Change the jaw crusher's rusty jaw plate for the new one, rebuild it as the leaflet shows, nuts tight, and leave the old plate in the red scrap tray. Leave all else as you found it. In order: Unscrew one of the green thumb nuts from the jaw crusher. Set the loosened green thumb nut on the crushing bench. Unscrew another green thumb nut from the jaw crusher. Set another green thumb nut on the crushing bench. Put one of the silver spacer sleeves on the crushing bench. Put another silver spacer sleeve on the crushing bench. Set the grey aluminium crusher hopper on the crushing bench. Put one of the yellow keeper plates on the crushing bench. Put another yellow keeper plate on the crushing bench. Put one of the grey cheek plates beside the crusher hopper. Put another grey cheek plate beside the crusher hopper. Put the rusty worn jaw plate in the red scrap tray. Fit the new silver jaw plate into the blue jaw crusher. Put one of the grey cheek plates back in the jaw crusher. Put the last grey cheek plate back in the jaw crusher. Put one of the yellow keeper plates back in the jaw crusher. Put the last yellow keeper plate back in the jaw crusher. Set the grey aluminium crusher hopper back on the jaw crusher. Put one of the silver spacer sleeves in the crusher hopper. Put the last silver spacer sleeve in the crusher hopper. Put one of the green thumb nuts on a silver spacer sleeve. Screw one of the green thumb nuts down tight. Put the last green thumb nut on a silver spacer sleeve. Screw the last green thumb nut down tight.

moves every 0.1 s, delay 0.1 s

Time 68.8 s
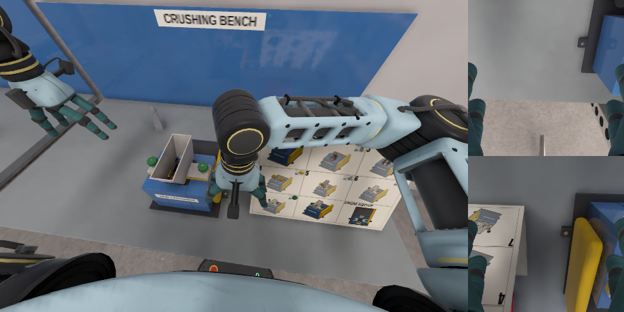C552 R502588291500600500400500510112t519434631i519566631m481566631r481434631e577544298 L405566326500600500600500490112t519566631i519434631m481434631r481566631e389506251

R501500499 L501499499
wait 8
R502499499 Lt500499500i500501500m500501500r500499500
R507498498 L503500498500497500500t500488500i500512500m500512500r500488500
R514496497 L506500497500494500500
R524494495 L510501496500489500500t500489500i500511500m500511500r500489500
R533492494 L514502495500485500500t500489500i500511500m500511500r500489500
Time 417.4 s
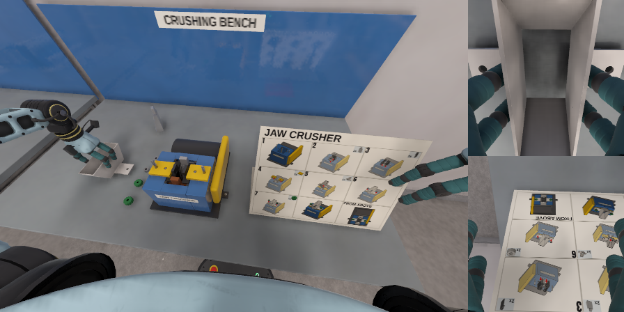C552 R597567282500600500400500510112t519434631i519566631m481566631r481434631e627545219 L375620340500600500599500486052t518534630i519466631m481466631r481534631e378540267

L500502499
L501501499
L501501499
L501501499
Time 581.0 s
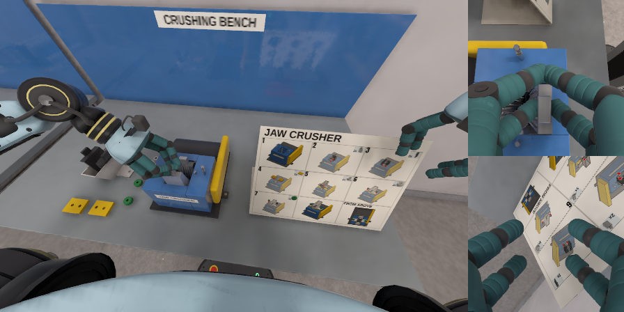C552 R589556294501600500459501591037t519474631i519526631m481526631r481474631e626536237 L462580305563577490485499401000t518504628i519495630m481488630r481509631e374549256

L498513499
L499514499
L500514499
L500513498
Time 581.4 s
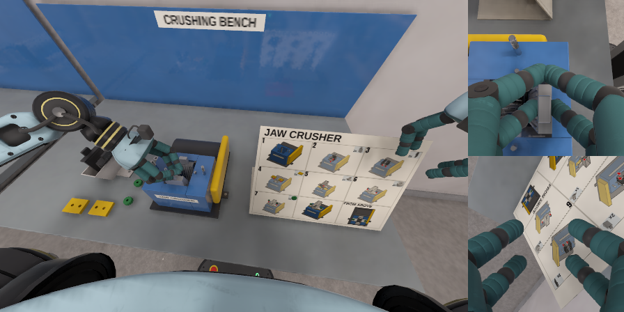C552 R589556294501600500459501591037t519474631i519526631m481526631r481474631e626536237 L462586305563577490485499401000t518504628i519495630m481488630r481509631e374551255

L500510498
L500506498
L500503498
hold
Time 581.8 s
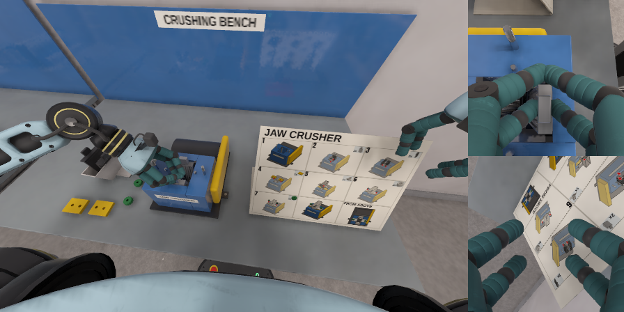C552 R589556294501600500459501591037t519474631i519526631m481526631r481474631e626536237 L462590305563577490485499401000t518504628i519495630m481488630r481509631e374552255

hold
hold
hold
L499499499
L499500499
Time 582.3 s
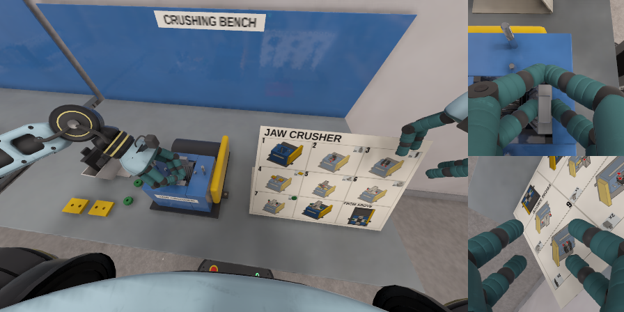C552 R589556294501600500459501591037t519474631i519526631m481526631r481474631e626536237 L462591305563577490485499401000t518504628i519495630m481488630r481509631e374552255

L499500499
L499500499
L499500499
L499500499
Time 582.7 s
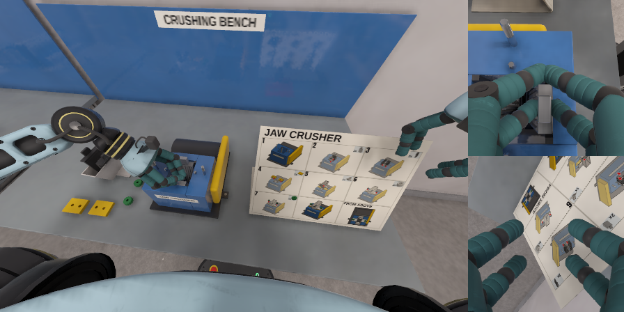C552 R589556294501600500459501591037t519474631i519526631m481526631r481474631e626536237 L462592305563577490485499401000t518504628i519495630m481488630r481509631e374552255

L499500498
L500500498
L500500498
L500500499
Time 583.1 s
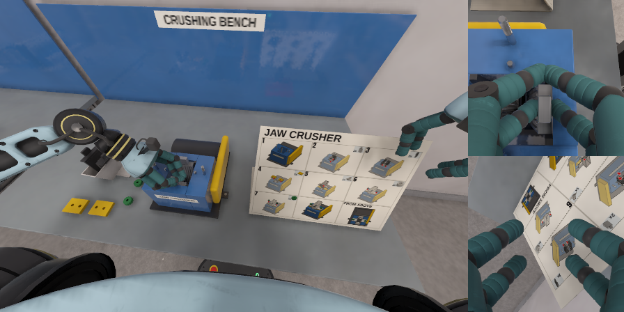C552 R589556294501600500459500591037t519474631i519526631m481526631r481474631e626536237 L462593305563577490485499401000t518504628i519495630m481488630r481509631e374552255

L500501499
L499502499
L499503499
L499504499
hold
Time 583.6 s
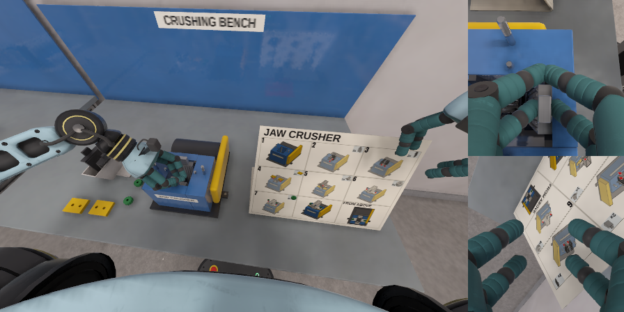C552 R589556295501600500459500591037t519474631i519526631m481526631r481474631e626536238 L462593305563577490485500401000t518504628i519495630m481488630r481509631e374552256

L499500499
hold
hold
hold
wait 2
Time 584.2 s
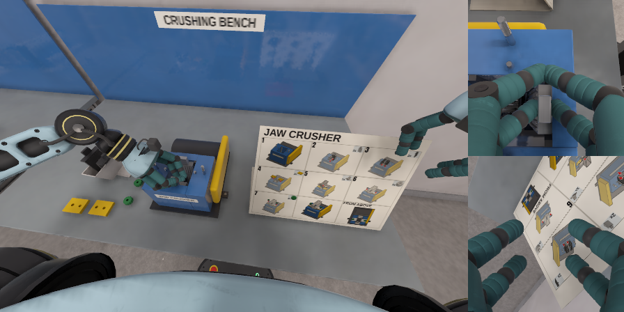C552 R589556295501600500459500591037t519474631i519526631m481526631r481474631e626536238 L462593305563577490485499401000t518504628i519495630m481488630r481509631e374552255

Lt500475481i500539464m500542466r500458463
Lt500484489i500529478m500532479r500468477
Lt500503499i500504495m500509495r500492494
Lt500516503i500486501m500492501r500510500
Lt500515503i500484502m500490501r500512501
Lm500490501r500512501
Lm500494501r500507501
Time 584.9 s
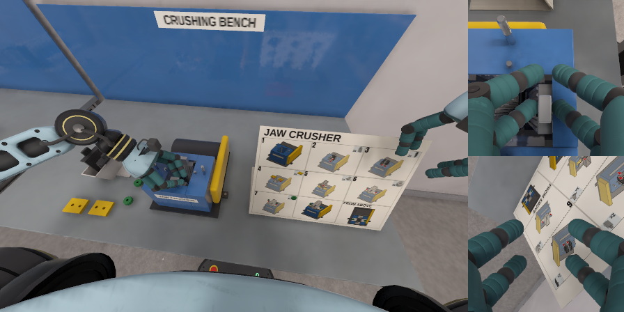C552 R589556294501600500459500591037t519474631i519526631m481526631r481474631e626536238 L462593305563577490485499401018t518518631i519484630m481482631r481518631e374552255

Lm500498500r500502500
Lm500501500
Lm500501500r500499500
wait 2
L498492500t500498500i500502500m500501500r500498500
L496483500t500495498i500507498m500507498r500493498
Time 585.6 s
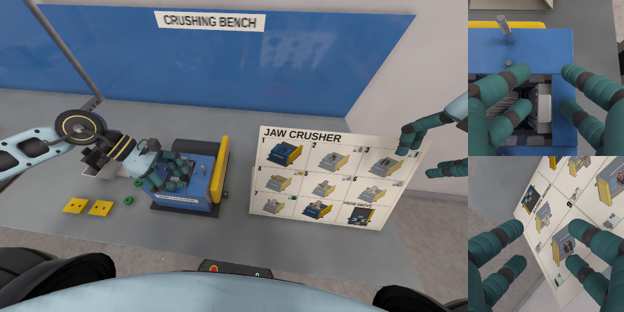C552 R589556294501600500459500591037t519474631i519526631m481526631r481474631e626536238 L462593305563577490485499401025t518520631i519480631m481479631r481521631e374552255

L492471501t500499500i500501500m500501500r500499500
L487464501m500501500
L483466503500496503500r500502501
L479473506499490506500
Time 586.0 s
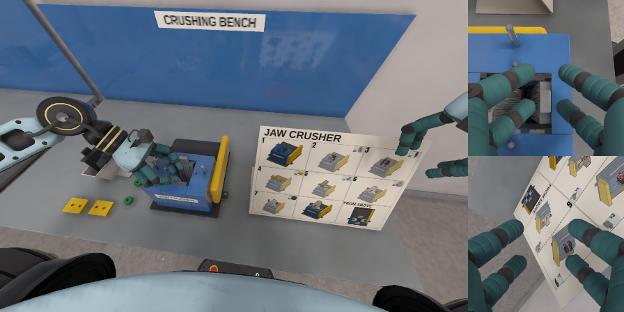C552 R589556294501600500459500591037t519474631i519526631m481526631r481474631e626536238 L459584306563577491486500401021t518519631i519482631m481482631r481519631e374554254

L476481508498486509500
L474487509497484511500
L473490511497483512500
L472492513497482513500
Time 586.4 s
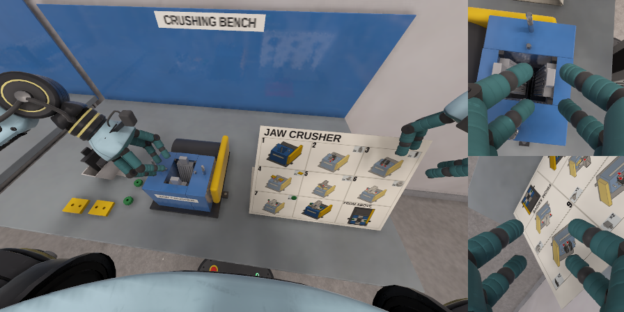C552 R589556295501600500459500591037t519474631i519526631m481526631r481474631e626536238 L451578309556583498501497400022t518519631i519481631m481482631r481519631e374555253

L472492513497482513500
L472492513498482513500
L472493513498482513500
L472494514498482513500
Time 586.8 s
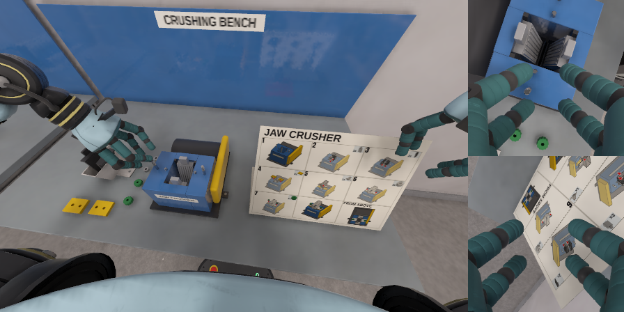C552 R589556295501600500459500591037t519474631i519526631m481526631r481474631e626536238 L441575314543590505522495403022t518519631i519481631m481482631r481519631e374552254

L471495514497482513500
L470496513497482513500
L469498512497482513500
L469500512497482513500
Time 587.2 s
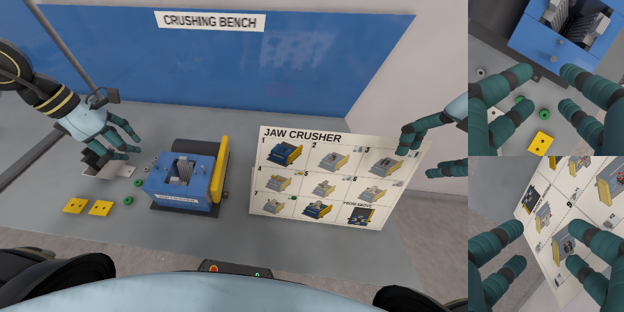C552 R589556294501600500459500591037t519474631i519526631m481526631r481474631e626536238 L431574319528596509542497409022t518519631i519481631m481482631r481519631e374549256

L467502513494483512500
L465503514491483511500
L462504514489484510500
L460504514489484510500
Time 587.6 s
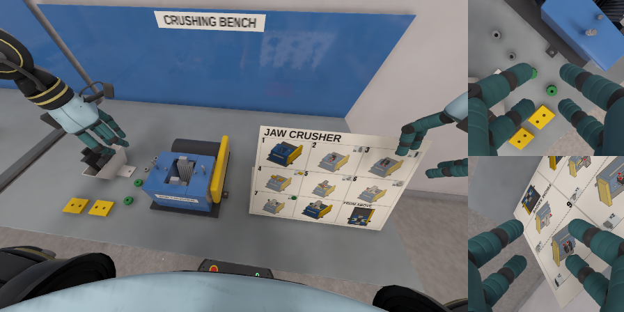C552 R589556294501600500459500591037t519474631i519526631m481526631r481474631e626536238 L420575323514599506560497420022t518519631i519481631m481482631r481519631e375543258

L458506513489484510500
L457507512489484510500e506484513
L457509512488484510500
L457510511488484510500
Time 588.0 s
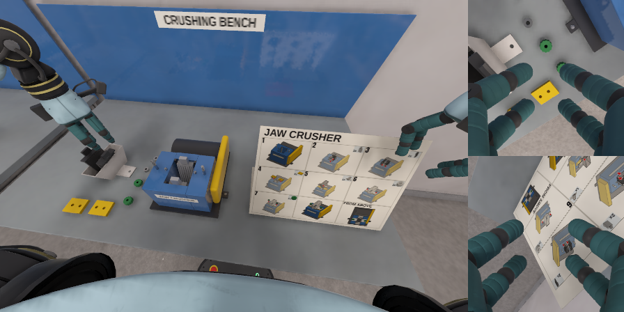C552 R589556294501600500459500591037t519474631i519526631m481526631r481474631e626536238 L406576328504600494574493433022t518519631i519481631m481482631r481519631e376537262

L458511511488484510500
L459511510489484510500
L459511511489484510500
L459511512489485510500
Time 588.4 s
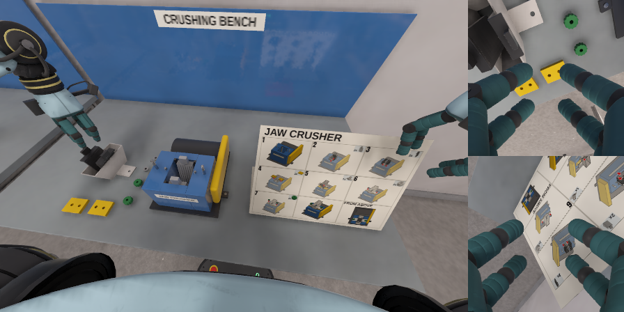C552 R589555294501600500459500591037t519474631i519526631m481526631r481474631e626536238 L392580331496598480585493448022t518519631i519481631m481482631r481519631e380531268

L460511512489485510500
L462512512489485510500e525486537
L463516512489486509500e529490541
L464521511490487508500
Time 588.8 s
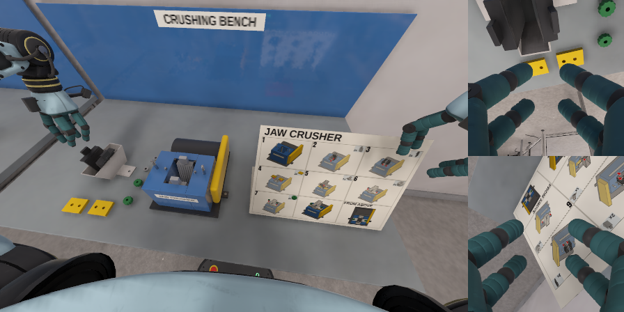C552 R589555294501600500459500591037t519474631i519526631m481526631r481474631e626536238 L378584335491593465594496465022t518519631i519481631m481482631r481519631e388526280

L469527509492490506500e526511540
L475532506494493504500
L482529503496496503500
L488523500497498502500
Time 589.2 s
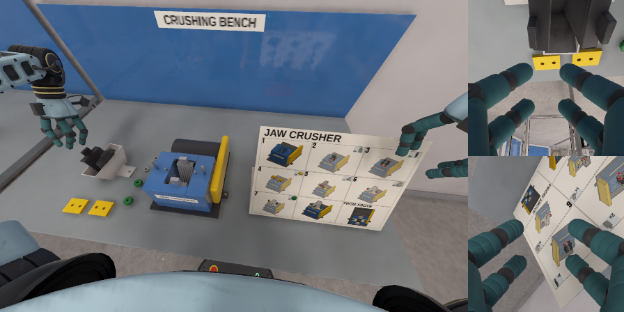C552 R589556294501600500459500591037t519474631i519526631m481526631r481474631e626536237 L368593338491589455597498477022t518519631i519481631m481482631r481519631e395532291

L494514499499499502500
hold
hold
hold
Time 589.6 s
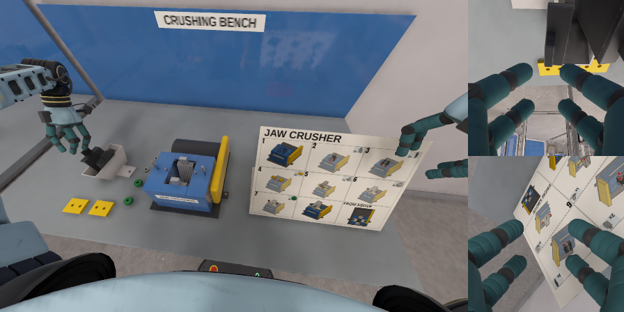C552 R589556294501600500459500591037t519474631i519526631m481526631r481474631e626536237 L366598338490588453598500479022t518519631i519481631m481482631r481519631e396535293

hold
L500500499
L500502498
L501504498
L501506497
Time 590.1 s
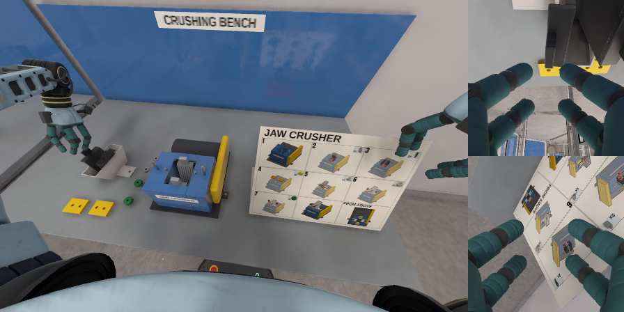C552 R589556294501600500459500591037t519474631i519526631m481526631r481474631e626536237 L366599338490588453598500479022t518519631i519481631m481482631r481519631e396535293

L502507498
L502507498
L501508498
L500508498
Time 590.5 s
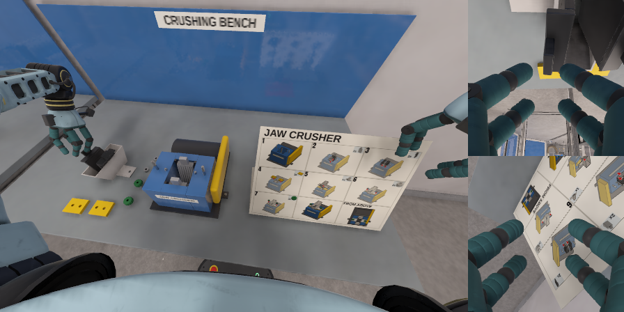C552 R589556294501600500459500591037t519474631i519526631m481526631r481474631e626536237 L367601338490588453598500479022t518519631i519481631m481482631r481519631e396535293

L500507498
L500506498
L500504499
L500503499
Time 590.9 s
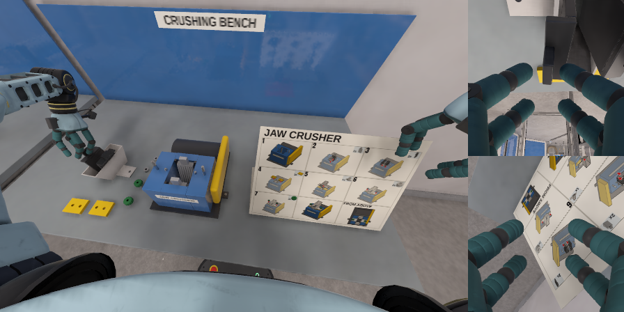C552 R589556294501600500459500591037t519474631i519526631m481526631r481474631e626536237 L366604337490588453598500479022t518519631i519481631m481482631r481519631e396536293

hold
hold
hold
L502499499t500494500i500505500m500504500r500495500
L503498500
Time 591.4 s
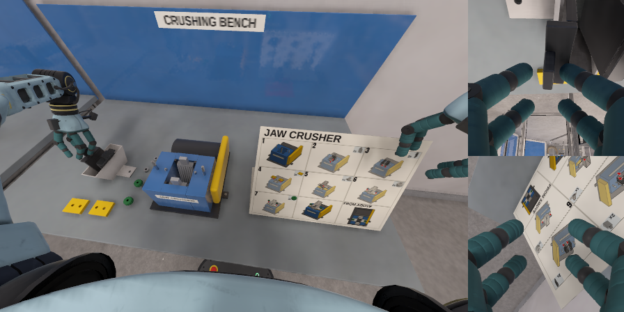C552 R589556294501600500459500591037t519474631i519526631m481526631r481474631e626536237 L366604338490588453598500479022t518519631i519481631m481482631r481519631e396537293

Lt500499500i500505500m500504500r500494500
Li500505500m500504501r500494500
Li500505500m500504501r500495500
Li500505500m500504500r500494500
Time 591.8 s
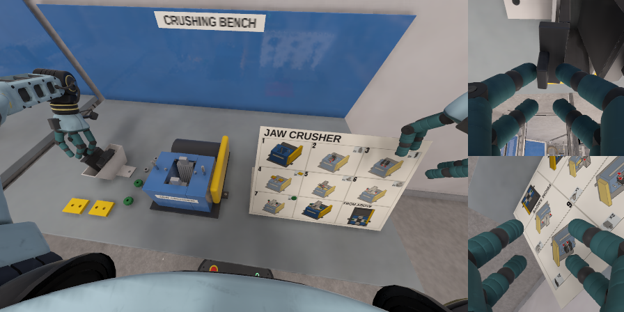C552 R589556294501600500459500591037t519474631i519526631m481526631r481474631e626536237 L367604338490588453598500479014t518517631i519487631m481486631r481513631e396536293

Li500505500m500506500r500494500
Li500501500m500506500r500494500
Lm500505500
Lt500493497i500509496m500508496r500492496
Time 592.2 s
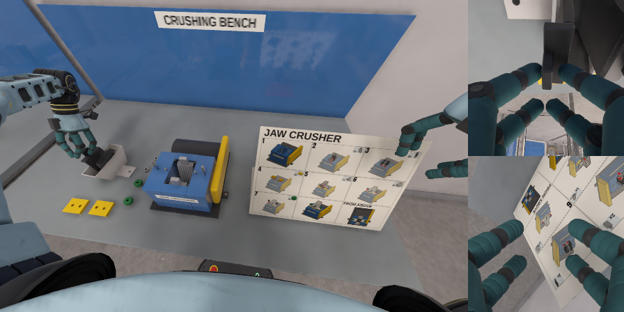C552 R589556294501600500459500591037t519474631i519526631m481526631r481474631e626536237 L367604338490588453598500479012t518518632i519490632m481492632r481507631e396536293

Lt500480491i500528484m500526484r500474483
Lt500470482i500541467m500539467r500461466
Lt500470481i500541463m500541461r500459460
Lt500475486i500536471m500536470r500464469
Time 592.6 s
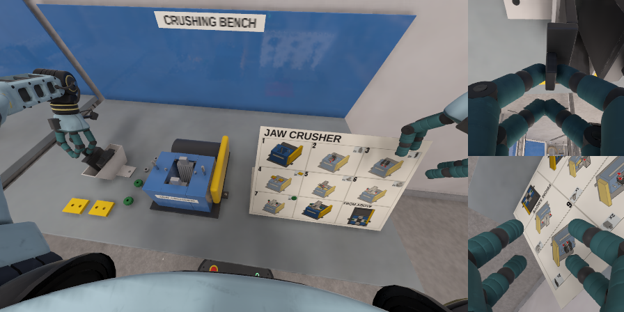C552 R589556294501600500459501591037t519474631i519526631m481526631r481474631e626536237 L367604338490588453598500479002t518512629i519495630m481495630r481504630e396537293

L500497499t501481491i500529480m500530479r500470478
L500494498t501486495i500522487m500523486r500477486
L501491499t500487495i500520488m500521487r500479487
L502487499t500485493i500523486m500523485r500476485
L503483499t500481491i500527482m500528481r500472481
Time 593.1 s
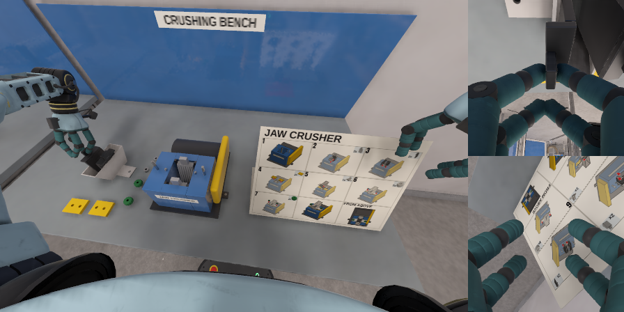C552 R589556294501600500459501591037t519474631i519526631m481526631r481474631e627536237 L367603338490588453598500479003t519513630i519494630m481494630r481504630e396536292

L503481499t500478489i500531478m500532477r500468476
L502479499t500476486i500535473m500535472r500465471
L501480499t500473483i500538468m500538467r500462466
L501481499t500471481i500540463m500541462r500460461
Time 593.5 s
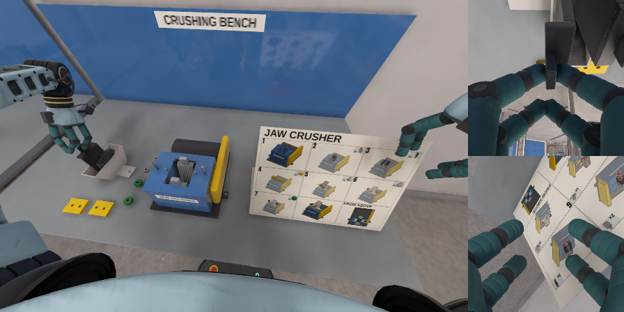C552 R589556294501600500459501591037t519474631i519526631m481526631r481474631e627536237 L367597338490588453598500479002t519512630i519495630m481494630r481504630e396533292

L502481498
L502482498
L502483498
L502486498
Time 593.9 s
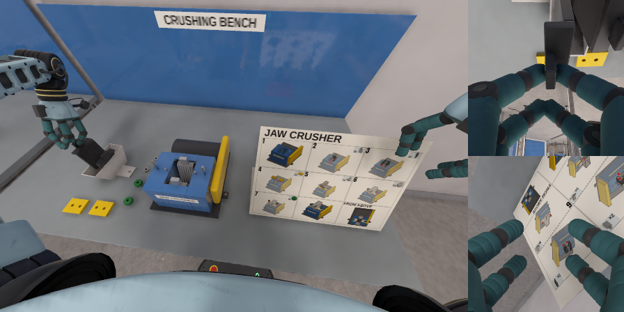C552 R589556294501600500459501591037t519474631i519526631m481526631r481474631e627536237 L368592338490588453598500479002t519512629i519495630m481495630r481504630e396531291

L501489499
L501492499
L501494499
hold
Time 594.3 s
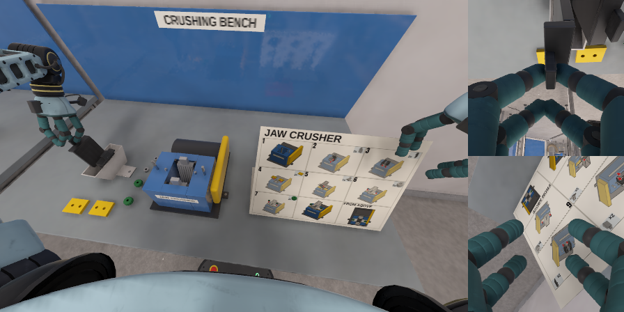C552 R589556294501600500459501591037t519474631i519526631m481526631r481474631e627536237 L368589338490588453598500479002t519512629i519495630m481495630r481504630e397530291

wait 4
L502497498
hold
hold
hold
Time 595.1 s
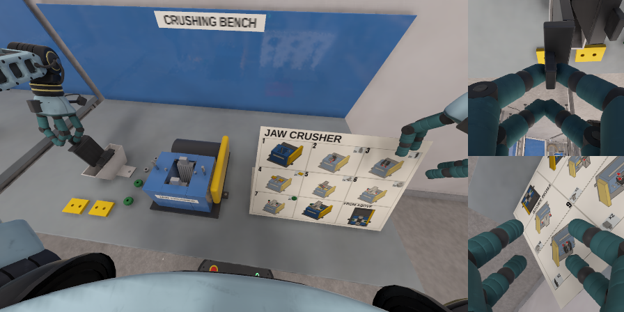C552 R589556294501600500459501591037t519474631i519526631m481526631r481474631e627536237 L368589338490588453598500479002t519512629i519495630m481495630r481504630e396530291

L501491498
L502484498
L502474497
L502467496t499471482i501540463r500460462
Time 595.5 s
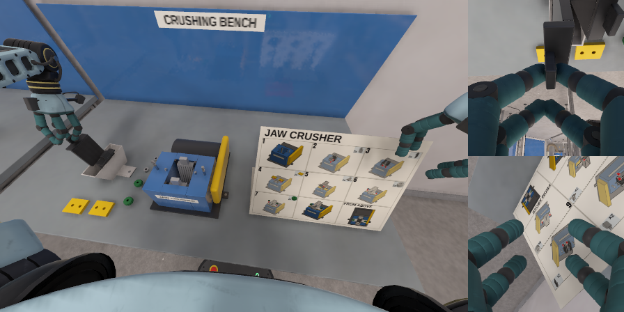C552 R589556294501600500459501591037t519474631i519526631m481526631r481474631e627536237 L368585337490588453598500479002t519512629i519495630m481495630r481504630e397528290

L502460495i501540463
L503457495i501540463
L509457494i501540463
L516460493500499499500i502540463
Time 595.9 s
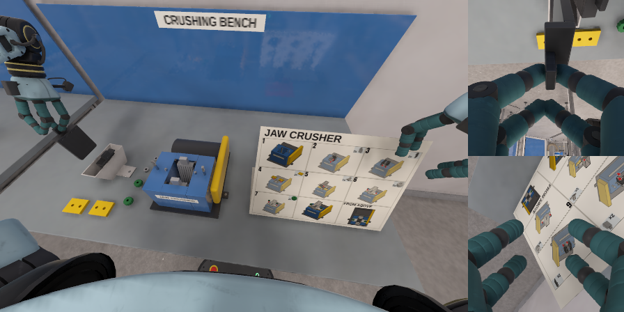C552 R589556294501600500459501591037t519474631i519526631m481526631r481474631e627536237 L369572336490588453598500479002t519512629i519495630m481495630r481504630e397523288

L526467492i502540463
L534473491i502540463
L539479489500499500500i502540463e502480485
L541482487i502540463
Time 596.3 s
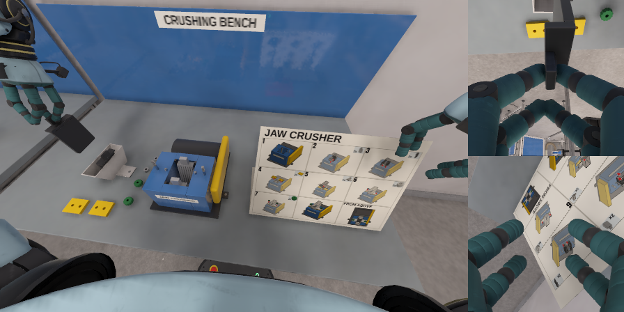C552 R589556294501600500459501591037t519474631i519526631m481526631r481474631e627536237 L378563334490588453598500479002t519512629i519495630m481495630r481504630e397516284

L542484486500498500500i502540463
L542484486i502540463e504482488
L543484487499498499500i502540463
L543483487i502540463
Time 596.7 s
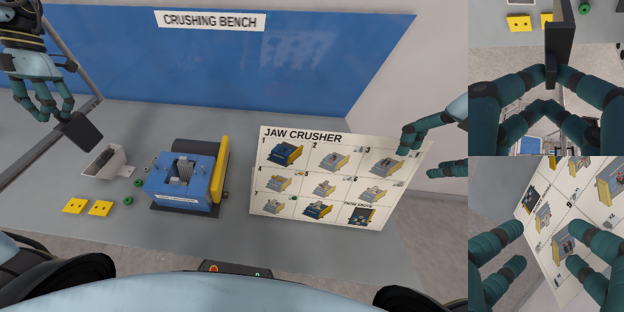C552 R589556294501600500459501591037t519474631i519526631m481526631r481474631e626536237 L392558330490588453598501480002t518512629i519495630m481495630r481504630e398510279

L544485487i502540463
L544488487500498499500i502540463e508486493
L544490487i502540463
L543491487i502540463
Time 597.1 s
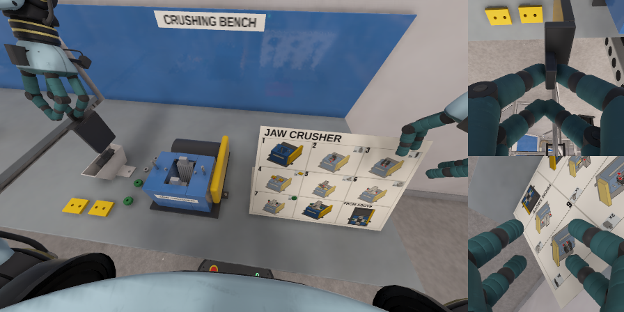C552 R589556294501600500459501591037t519474631i519526631m481526631r481474631e626536237 L406554326491588453598501482002t518512629i519495630m481495630r481504630e400505276

L543493486i502540463
L544495487500499499500i502540463
L545497488i502540463
L545498489500498498500i502540463e509495504
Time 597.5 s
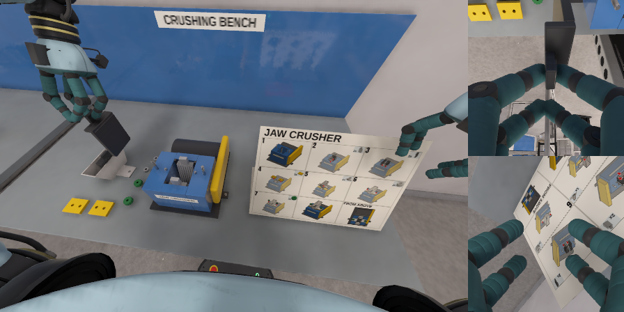C552 R589556294501600500459501591037t519474631i519526631m481526631r481474631e626536237 L420553322491588453598501482002t518512629i519495630m481495630r481504630e403502275

L545499490i502540463e507499506
L545499489i502540463e504503508
L544498488500499499500i502540463e504503509
L544498487i502540463e503504510
